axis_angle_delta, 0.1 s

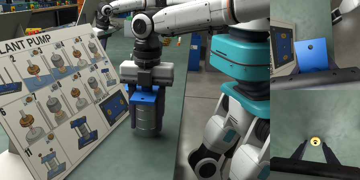R 573 -485 22, 19 -15 -97, 62 79 0, 62. L 475 272 26, 0 0 -100, -92 38 0, 58. Base. Camera 614 889 363, -16 -92 -36, -98 17 0

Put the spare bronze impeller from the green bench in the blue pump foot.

right position: -0.1 0.1 1.5; rotation: 0.70 0.72 0.00 2.7
left position: 0.0 0.0 0.2; rotation: 0.65 0.75 0.07 0.1; gripper: 4.8
base: 0.0 0.0 0.0
